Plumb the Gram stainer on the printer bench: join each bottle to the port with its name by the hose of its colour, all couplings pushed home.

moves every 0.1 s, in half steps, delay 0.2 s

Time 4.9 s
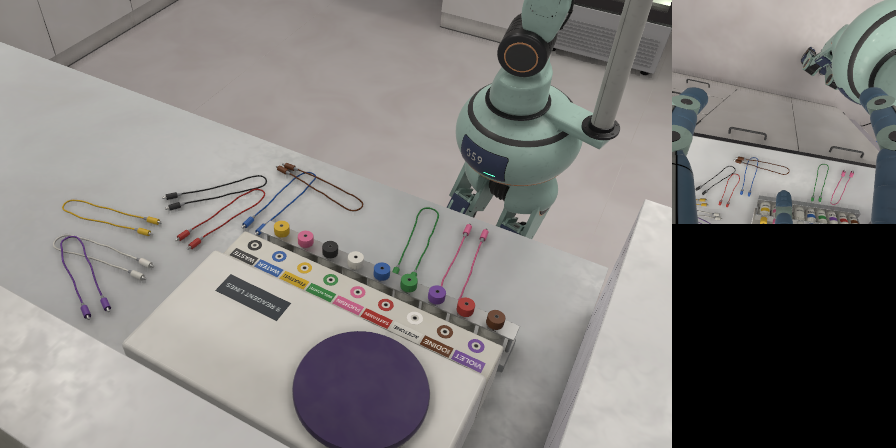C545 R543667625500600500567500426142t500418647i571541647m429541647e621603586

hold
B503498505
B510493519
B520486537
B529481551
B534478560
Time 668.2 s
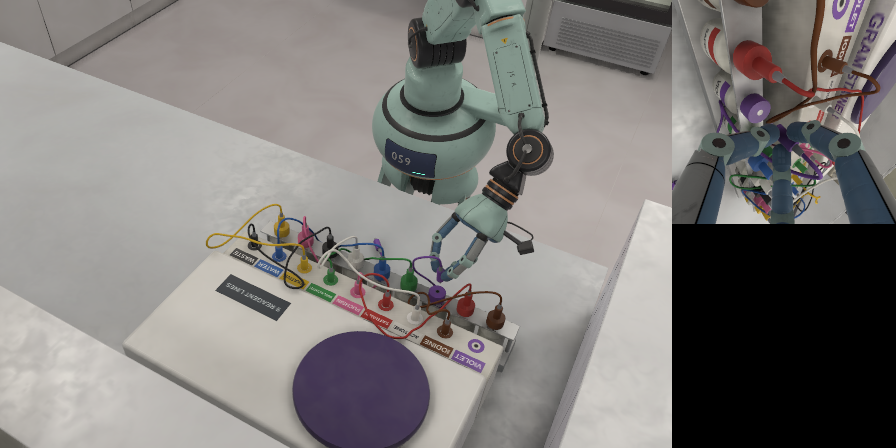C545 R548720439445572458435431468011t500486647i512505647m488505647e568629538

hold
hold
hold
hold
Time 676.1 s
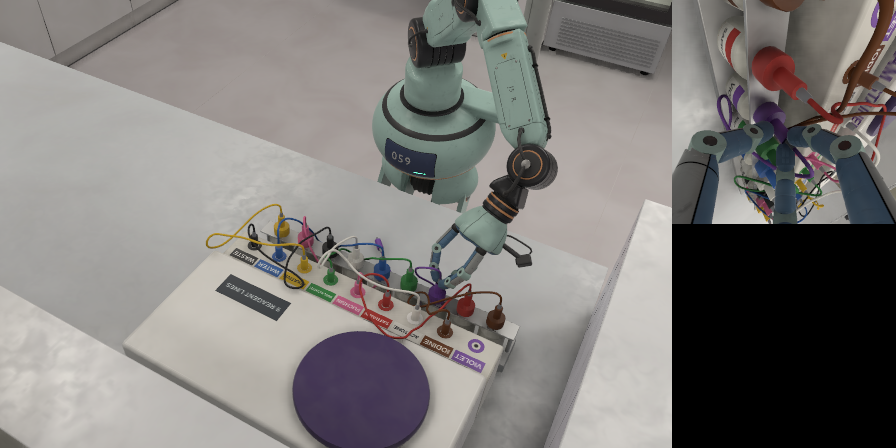C545 R549724439445576466435435461012t500481647i509507646m491506645e569633534

R503492500m509496495
R503492500i490497495m508497496
hold
Ri491499496
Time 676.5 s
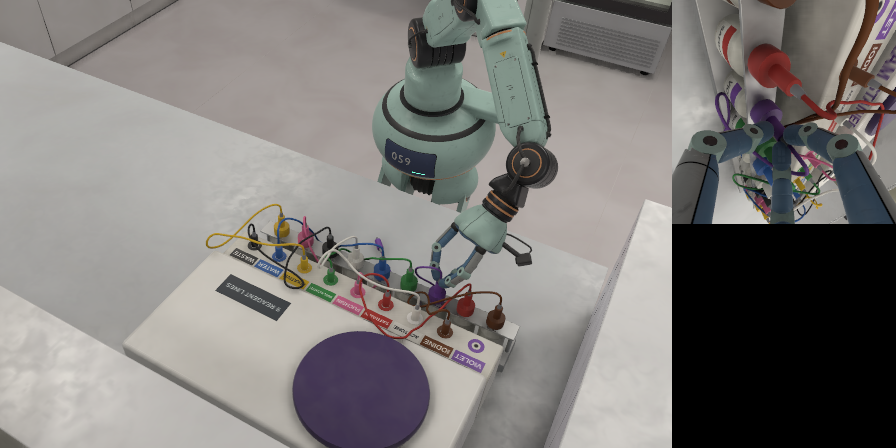C545 R548723439445576466435435460009t500481647i509503645m491502645e568633534

Rm508498496
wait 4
R503496503
hold
hold
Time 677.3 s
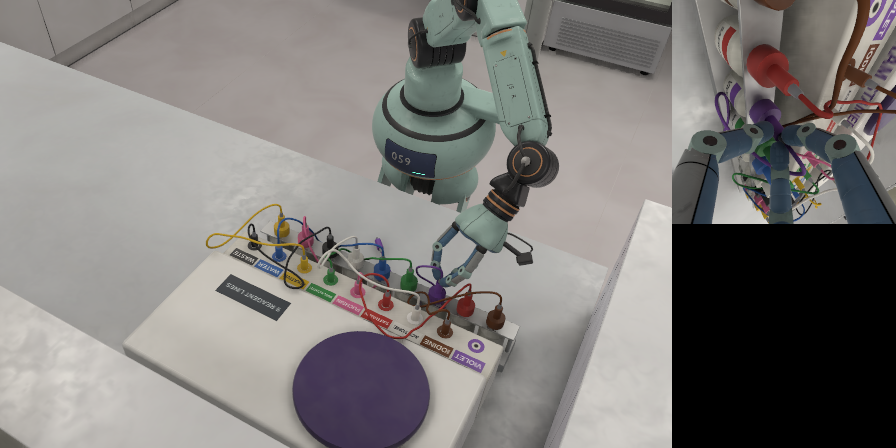C545 R549723439445576466435436460009t500481647i508502645m490501645e568632534

hold
R510490507i509508501m491509502
R519478512i512510501m490511502
R524462518i513510502m489511503
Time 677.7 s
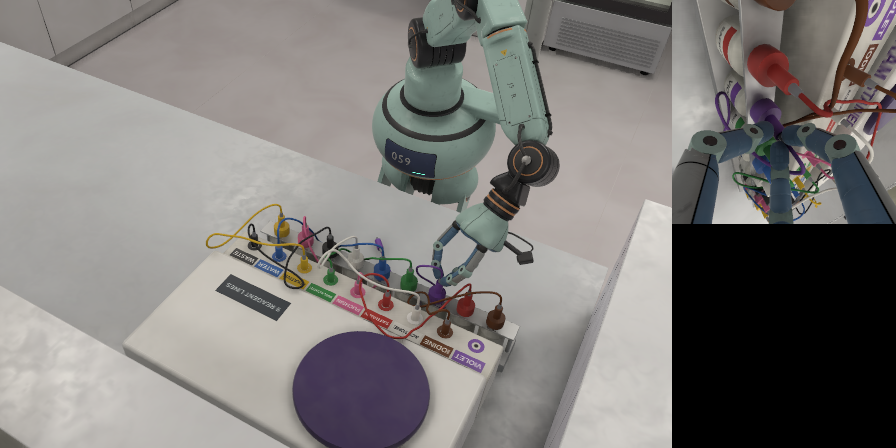C545 R549723439445576466435436460009t500481647i508502645m490501645e568632535

R529450519i506504501m496504501
R533436521i501500501
R533430521503500500500
R521450512506496503500m501499500
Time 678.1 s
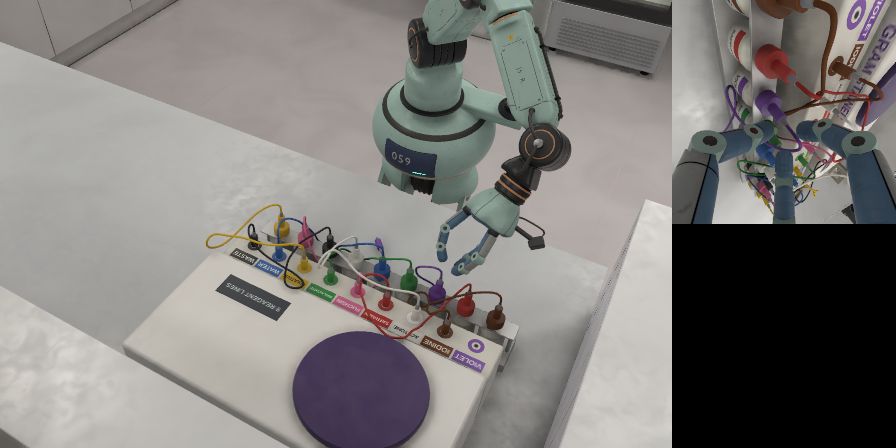C545 R554715442445576466435435460026t500480647i519512646m481511647e570628539

R509476506510490504500i499499500
R504484504516484507500
R506480508520478508500
R506480514523478508500
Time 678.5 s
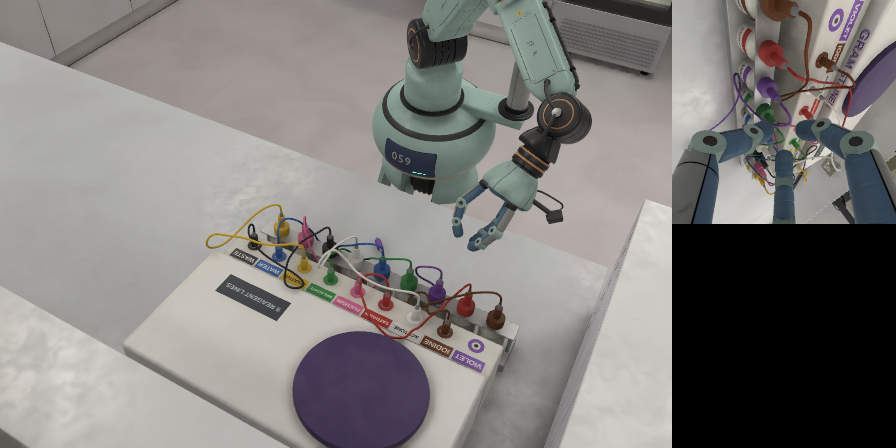C545 R559704446445577467438436455025t500480647i518510647m482510647e571624544

R503482517523478508500
R500486520524478507500
R498486523524478507500
R496488524526480508500
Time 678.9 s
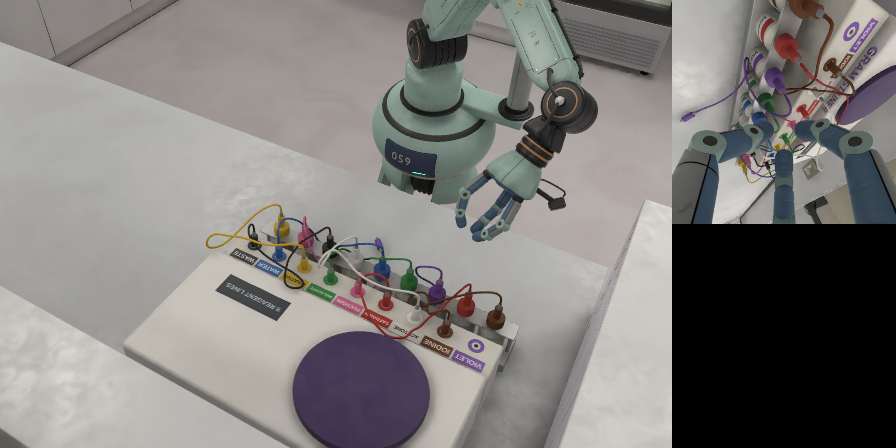C545 R560700448445578470451441436024t500480647i517510647m482510647e571622546

R495490526526480508500
R493494530526480505500
R491496533526480505500
R486496537527480504500
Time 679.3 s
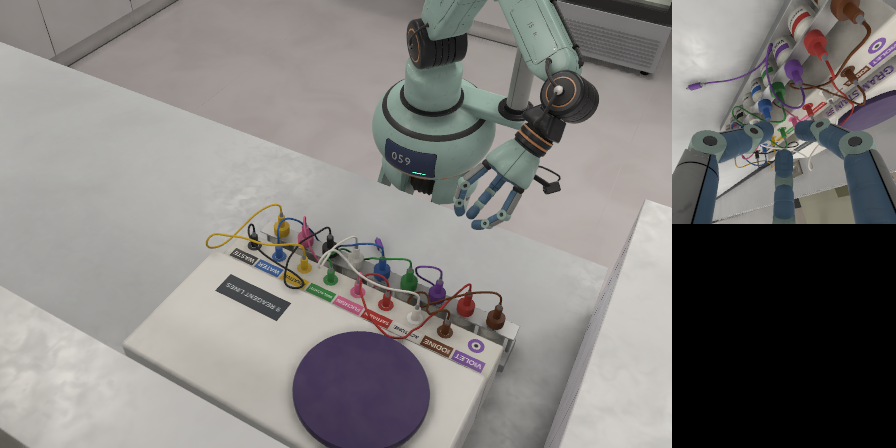C545 R559697454445580476466453419024t500480647i517510647m482510647e570620548

R484498540527482504500
R482500541527482504500
R481504543530484504500
R479506541530484504500
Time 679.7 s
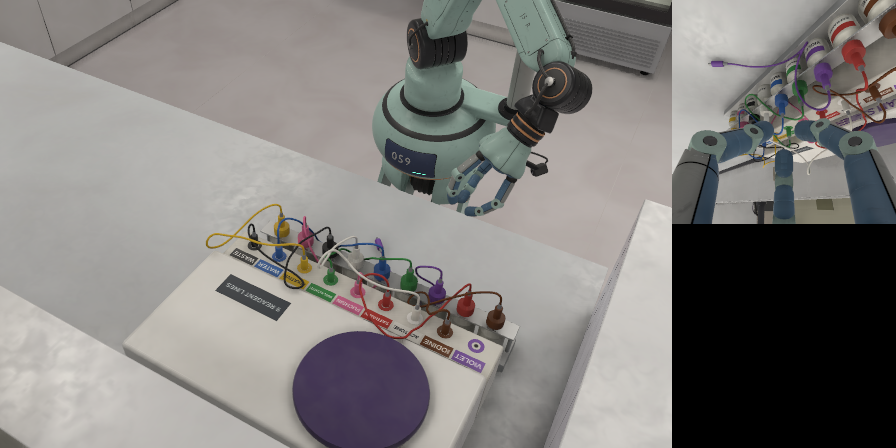C545 R556696462446582484481469407024t500480647i517510647m482510647e569618552

R477508541530484501500
R475512546530486501500
R472516548530486501500
R470520549531488500500
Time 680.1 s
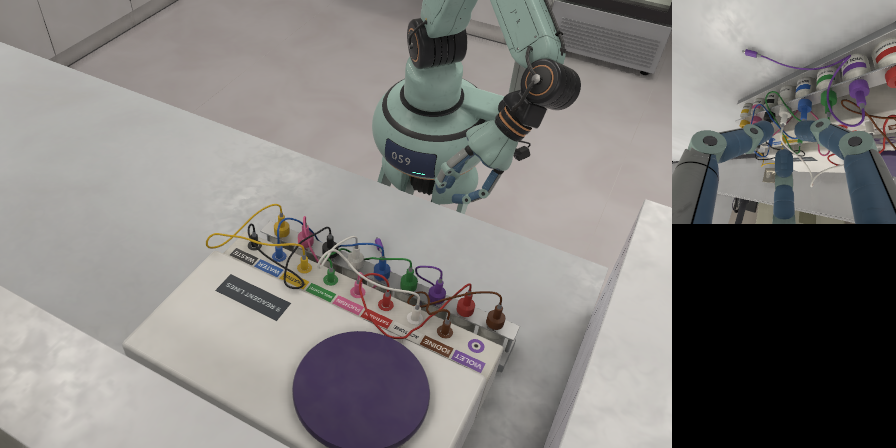C545 R552697472445584495494490401024t500480647i517510647m482510647e567616554

R467522549533490498500
R465524547533490498500
R465528544531490497500
R467534540532492495500
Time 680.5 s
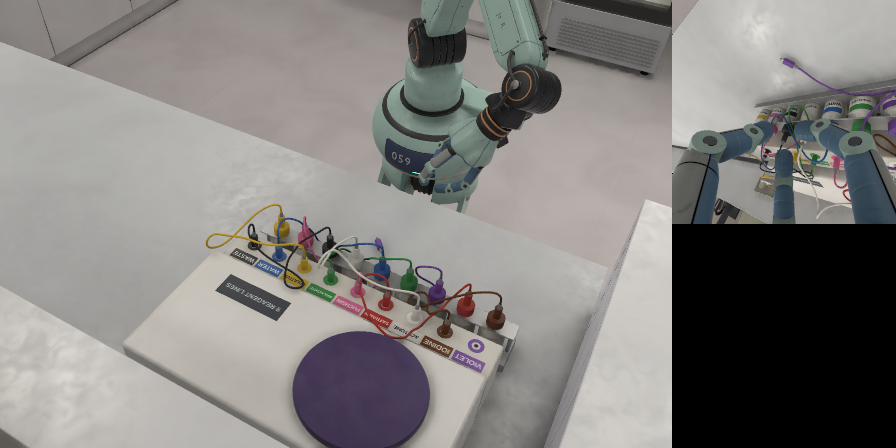C545 R545702483445583509504514401024t500480647i517510647m482510647e564615555

R469538532532494495500
R471544527532494492500
R472548523532492492500
R473554516531492491500
